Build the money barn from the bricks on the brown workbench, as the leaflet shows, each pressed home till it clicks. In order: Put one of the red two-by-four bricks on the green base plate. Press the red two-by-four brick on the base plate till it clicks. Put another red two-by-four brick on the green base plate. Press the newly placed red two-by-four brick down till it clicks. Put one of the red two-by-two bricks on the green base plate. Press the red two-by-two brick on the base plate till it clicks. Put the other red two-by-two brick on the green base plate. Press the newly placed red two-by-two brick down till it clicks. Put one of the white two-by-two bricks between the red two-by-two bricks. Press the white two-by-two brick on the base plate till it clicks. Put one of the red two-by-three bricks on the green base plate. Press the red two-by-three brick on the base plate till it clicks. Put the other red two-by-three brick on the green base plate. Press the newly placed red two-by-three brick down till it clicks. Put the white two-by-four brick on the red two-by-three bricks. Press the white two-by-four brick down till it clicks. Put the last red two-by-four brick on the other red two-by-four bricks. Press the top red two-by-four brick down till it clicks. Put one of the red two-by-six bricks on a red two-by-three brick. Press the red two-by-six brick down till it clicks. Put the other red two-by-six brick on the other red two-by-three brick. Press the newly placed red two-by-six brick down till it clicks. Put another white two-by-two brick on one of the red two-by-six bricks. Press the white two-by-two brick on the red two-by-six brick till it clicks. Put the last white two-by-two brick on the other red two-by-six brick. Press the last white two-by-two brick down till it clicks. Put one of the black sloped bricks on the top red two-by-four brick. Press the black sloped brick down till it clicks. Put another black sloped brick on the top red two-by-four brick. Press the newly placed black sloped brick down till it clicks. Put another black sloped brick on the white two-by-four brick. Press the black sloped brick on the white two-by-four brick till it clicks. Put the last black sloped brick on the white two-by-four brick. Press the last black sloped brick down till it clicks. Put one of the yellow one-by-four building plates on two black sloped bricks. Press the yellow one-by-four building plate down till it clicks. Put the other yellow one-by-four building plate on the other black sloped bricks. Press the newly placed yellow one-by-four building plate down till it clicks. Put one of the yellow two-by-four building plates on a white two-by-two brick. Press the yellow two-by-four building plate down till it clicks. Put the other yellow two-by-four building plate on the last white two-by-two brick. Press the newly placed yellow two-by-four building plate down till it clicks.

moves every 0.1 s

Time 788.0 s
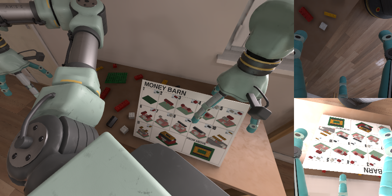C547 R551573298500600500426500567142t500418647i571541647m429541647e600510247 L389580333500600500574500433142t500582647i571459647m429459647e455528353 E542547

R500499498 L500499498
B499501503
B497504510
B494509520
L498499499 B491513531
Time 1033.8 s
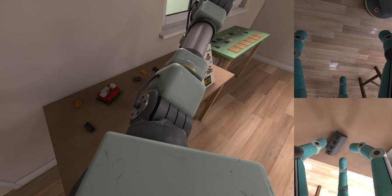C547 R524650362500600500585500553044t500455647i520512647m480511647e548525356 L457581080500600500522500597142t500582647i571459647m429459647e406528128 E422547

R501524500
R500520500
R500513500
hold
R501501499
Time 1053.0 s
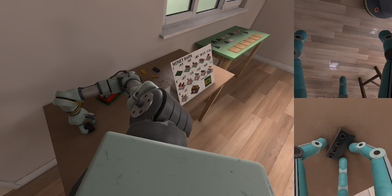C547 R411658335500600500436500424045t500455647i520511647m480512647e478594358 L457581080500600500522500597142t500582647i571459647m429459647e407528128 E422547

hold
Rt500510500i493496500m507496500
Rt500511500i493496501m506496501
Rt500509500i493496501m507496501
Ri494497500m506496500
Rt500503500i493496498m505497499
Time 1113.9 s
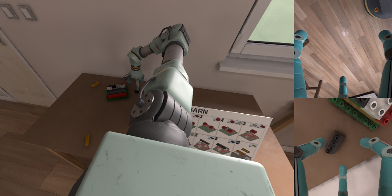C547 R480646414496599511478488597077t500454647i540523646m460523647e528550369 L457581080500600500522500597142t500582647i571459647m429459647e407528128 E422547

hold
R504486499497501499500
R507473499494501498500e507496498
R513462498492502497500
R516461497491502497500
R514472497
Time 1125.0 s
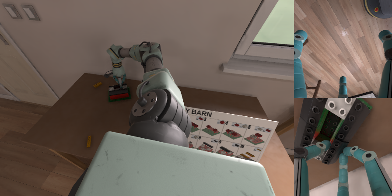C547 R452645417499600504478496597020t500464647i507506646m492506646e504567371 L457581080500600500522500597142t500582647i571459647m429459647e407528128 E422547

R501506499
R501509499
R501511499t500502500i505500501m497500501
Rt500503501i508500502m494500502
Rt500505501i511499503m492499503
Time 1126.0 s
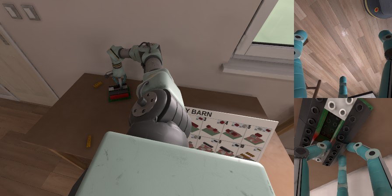C547 R452646417499600504478496597032t500466647i518507649m483507649e504567371 L457581080500600500522500597142t500582647i571459647m429459647e407528128 E422547

hold
hold
hold
Rt500483500i504508499m496508499
Ri503510499m497510499
Rt500482500i502512499m498512499
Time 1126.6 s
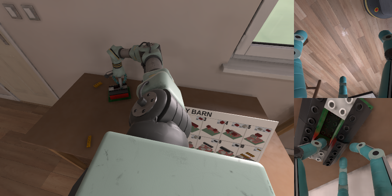C547 R452646417499600504478496597049t500452647i520514648m480514649e504567371 L457581080500600500522500597142t500582647i571459647m429459647e407528127 E422547

Rt500494500i499502498m501502498
Rt500503500i498496498m502496498
Rt500506500i498493499m502493499
hold
Rt500503500
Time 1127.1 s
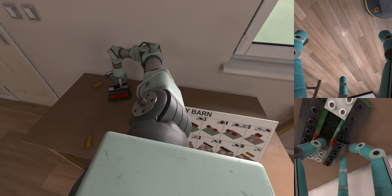C547 R452646417499600504478496597043t500454647i518511647m482511647e504567371 L457581080500600500522500597142t500582647i571459647m429459647e407528127 E422547

hold
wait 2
R501491499
R501485498
R503480497498500499500
R505480493496500499500
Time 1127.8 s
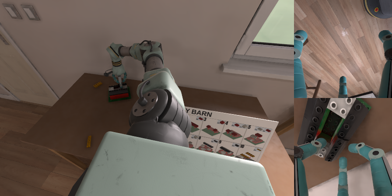C547 R452642417499600503478497598042t500455647i518511647m482511647e505566371 L457581080500600500522500597142t500582647i571459647m429459647e407528127 E422547

R509484488496500499500
R512489484
R511494487
hold
hold
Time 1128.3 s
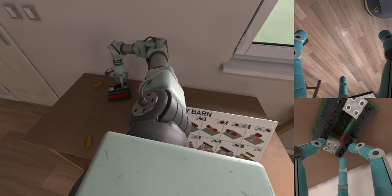C547 R455639413500600500478500598042t500455647i518511647m482511647e510562371 L457581080500600500522500597142t500582647i571459647m429459647e407528128 E422547

hold
R500499499
hold
Rt500514501i494496501m507496501
Rt500508504
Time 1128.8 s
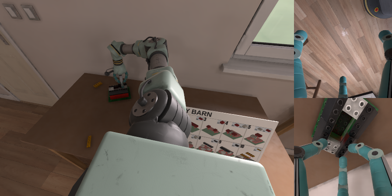C547 R455639412500600500478500598035t500461647i516509648m484510648e510562371 L457581080500600500522500597142t500582647i571459647m429459647e407528128 E422547

Rt500508504i493496500m508495500
Rt500510502i491495497m509494497
Rt500515499
Rt500516498i494497498m505497498
Rt500516497
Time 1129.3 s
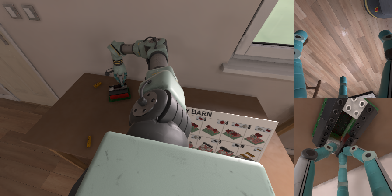C547 R455639412500600500478500598009t500479649i507504646m493503646e510562371 L457581080500600500522500597142t500582647i571459647m429459647e407528128 E422547

Rt500516497i498499500
Rt500512497
hold
hold
R501502499
R500507500
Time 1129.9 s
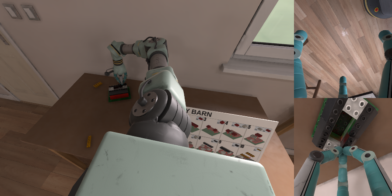C547 R455639412500600500478500598000t500491647i507504646m493504646e510562371 L457581080500600500522500597142t500582647i571459647m429459647e407528128 E422547

R500514501
R500518502
R500520502m502500499
R500522502i497501500m503503500
R500521502i496503500m505505500
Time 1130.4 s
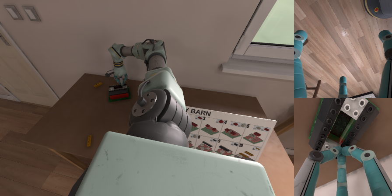C547 R454642415499600501479499598000t500490647i506501644m493501644e508565373 L457582081500600500522500597142t500582647i571459647m429459647e406529130 E422547

R501519501i496505501m506507501
R501510500i495507502m509509501
R502502499i493508501m510508500
R502500499
hold
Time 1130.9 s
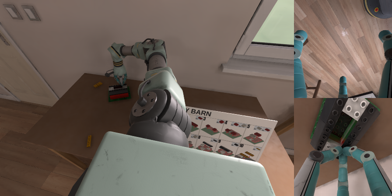C547 R455641413500600500478500598000t500491647i506504646m495504646e508564372 L457581081500600500522500597142t500582647i571459647m429459647e406528129 E422547

Ri500499500m500500499
Rm500499499
hold
Ri499499499
R501497499t500492500i510505501m492505501
R501490499t500483500i519511500m485509501
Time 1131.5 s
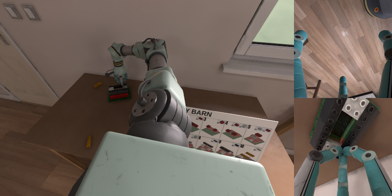C547 R455641413500600500478500598006t500489646i510506646m491505646e509563371 L457581080500600500522500597142t500582647i571459647m429459647e407528128 E422547

R501481499t500480500i525514500m478513501
R501475499t500477500i523513500m477513500
R501477499t500482500i514508501m484509500
R501485499t500489500
Ri502501500
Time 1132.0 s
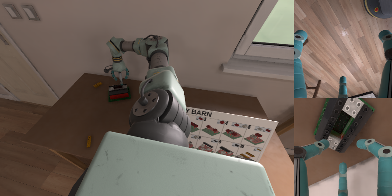C547 R455634413500600500478500598063t500460647i534520647m466520647e511561372 L457581080500600500522500597142t500582647i571459647m429459647e407528128 E422547

hold
hold
hold
Rt500494502i506503502m494503502
Rt500480503i517510503m483510503
Rt500466502i528516502m475515502
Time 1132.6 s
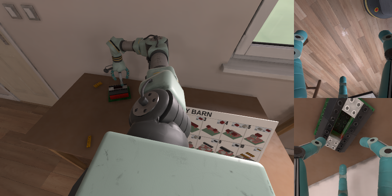C547 R455634413500600500478500598087t500448650i544525649m456525649e511561371 L457581080500600500522500597142t500582647i571459647m429459647e407528128 E422547

Rt500466498i527516499m470518498
Rt500479497i522513497m478513497
Rt500489497
Rt500494498
Rt500496499
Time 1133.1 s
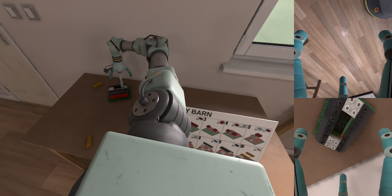C547 R455634413500600500478500598142t500418646i571541647m430541647e511561371 L457581080500600500522500597142t500582647i571459647m429459647e407528128 E422547

R501498498t500503500i498499499m501499499
R499491492500503500500t500516501i491495500m509495500
R496482484500507500500t500514501i490494500m510494500
R490475467500514500500t500510500i490494500m510494500
R484475449500521500500t500505499i491495499m509495499
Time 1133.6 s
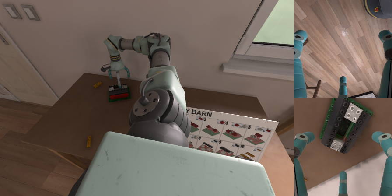C547 R453629406500600500487500599120t500432647i559534647m441534647e513559371 L457580080500600500522500597142t500582647i571459647m429459647e407528127 E422547

R480479434500527500500t500504499i491495499m509495499
R478485426500531500500t500504500i490495500m509494500
R477491423500533500500t500506500i489494500m511494500
R477495423499533500500t500508500i489494500m511493500
R476499423499533500500t500508500i490494500m510494500e479509502
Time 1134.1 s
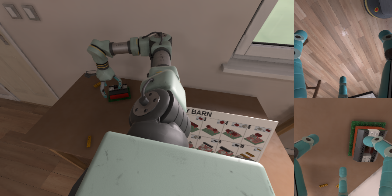C547 R443624377500600501531499595091t500441647i544526646m456525646e514558372 L457581080500600500522500597142t500582647i571459647m429459647e407528128 E422547

R477502423499533500500t500508500i490494496m510494496
R476505423500534500500t500508500i490494493m510494492
R477508423500534500500t500508500i489494489m511494488
R477513424499534500500t500509499i489494489m511494489
R477516425499533501500t500512494i492495493m505497494
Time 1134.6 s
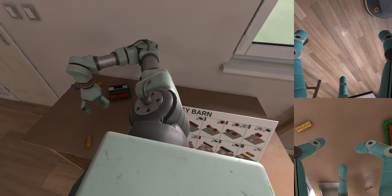C547 R433628345501600501571499570057t500454646i527516634m473516634e500565371 L457581080500600500522500597142t500582647i571459647m429459647e407528128 E422547

R478522427499533501500t500512490i497498496m503498497
R478528429500533501500t500512488i498498499m503498499
R482535437500533500500t500511492i499499500m501500500
R485540448500531500500t500506500i494497498m505497498
R490540465500526500500t500495504i499500500m501500500
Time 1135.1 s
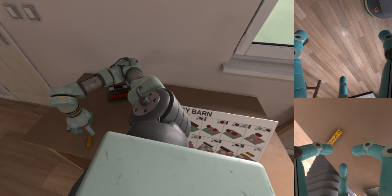C547 R424641319500600501595499531040t500470636i523513632m476514632e480581364 L457581080500600500522500597142t500582647i571459647m429459647e407528128 E422547

R495537479499519500500t500498500
R499525491t500502496i502501501
R501513497500505501500t500505495
Ri496497498m504497498
Rt500502499i501500500m499500500
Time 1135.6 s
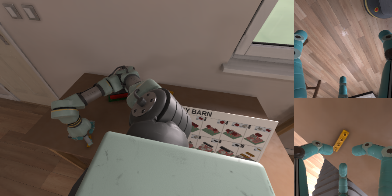C547 R423650315500600500598500518038t500471633i522513632m478513632e477589360 L457581080500600500522500597142t500582647i571459647m429459647e407528128 E422547

R500499500500500500500
Rm498501501
hold
R501501501
R501505502
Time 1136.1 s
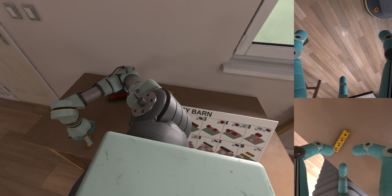C547 R423650315500600500598500518040t500472633i524514632m476514632e477589360 L457581080500600500522500597142t500582647i571459647m429459647e407528128 E422547

R501511502
R501519502
R501524501
R502525500
R501521500
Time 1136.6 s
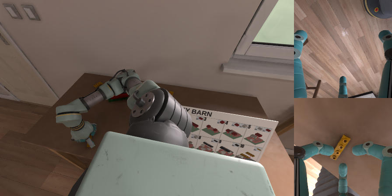C547 R423658316500600500598499518040t500472633i524514632m476514632e478592359 L457581080500600500522500597142t500582647i571459647m429459647e407528128 E422547

R501515500
R501510500
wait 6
R501499501
hold
hold
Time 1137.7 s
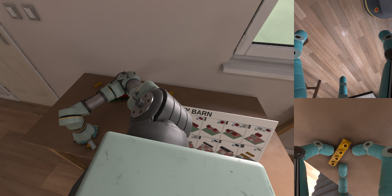C547 R423662316500600500598500519040t500472633i524514632m476514632e478594358 L457581080500600500522500597142t500582647i571459647m429459647e407528128 E422547

R501499501
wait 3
Rt500506500i496498500m504498500
hold
Ri496498500m504498500
Rt500503500i496498500m504498500
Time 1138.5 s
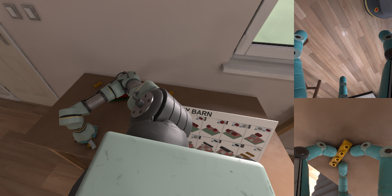C547 R423662316500600500598500518031t500478633i521512632m480512632e479594358 L457581080500600500522500597142t500582647i571459647m429459647e407528128 E422547

Rt500502500i496498500m504498500
Rt500502500i496498500m504498500
Rt500503500i496498500m504497500
Rt500503500i496498500m504497500
Rt500501500i496497500m504497500
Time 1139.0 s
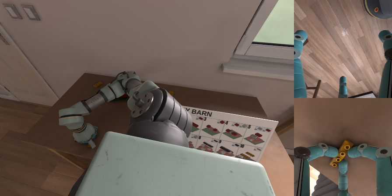C547 R423662316500600500598500519021t500481633i515510633m485509633e478594358 L457581080500600500522500597142t500582647i571459647m429459647e407528128 E422547

Rt500498500i496497500m504497500
Ri496497500m505497500
Ri495497500m505497500
Ri495497499m505497499
Ri495497499m505497499
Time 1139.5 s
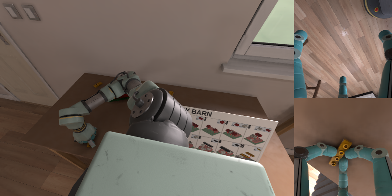C547 R423662316500600500598500519015t500478633i510506633m490506633e478594358 L457581080500600500522500597142t500582647i571459647m429459647e407528128 E422547

Ri495497499m505497499
Ri495497499m505497499
R501499500i495496499m500499499
R501491500t500504498i499498498m501498498
R501480501t500506497i496497496m504496496
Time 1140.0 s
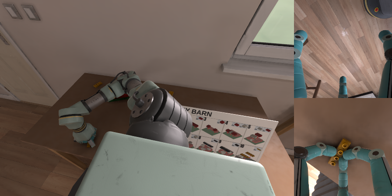C547 R423661316500600500598500518011t500478633i507505633m492505633e478594358 L457581080500600500522500597142t500582647i571459647m429459647e407528128 E422547

R502462505500499500500t500509496i494495493m508495494
R504448511500496500500i493495493m509494493
R509443527500489500500i493495494m508494494e514464519
R514447544499480500500
R519457560499471500500
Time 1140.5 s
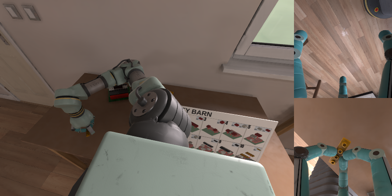C547 R426642325500600500595500532010t500478634i507505632m493505632e482583364 L457581080500600500522500597142t500582647i571459647m429459647e407528128 E422547

R521467569500464500500
R523476574500460500500
R523482576500459500500
R524487576500459500500
R524491576500459500500
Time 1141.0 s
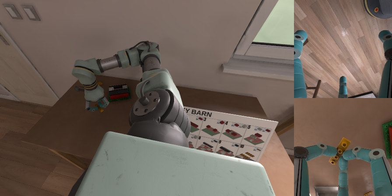C547 R435633355500600500563500578010t500478634i507505632m493505632e502566371 L457581080500600500522500597142t500582647i571459647m429459647e407528128 E422547

R524495576501458500500
R524499577501458500500
R524503576501458500500
R524507575500459500500
R522513569500461500500
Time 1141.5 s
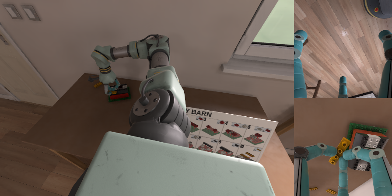C547 R445634387500600499509501600010t500478634i507505632m493505632e512560371 L457581080500600500522500597142t500582647i571459647m429459647e407529128 E422547

R519517560500465500500
R514521543501474500500
R509522526501483500500
R505517512501491500500
R502509504
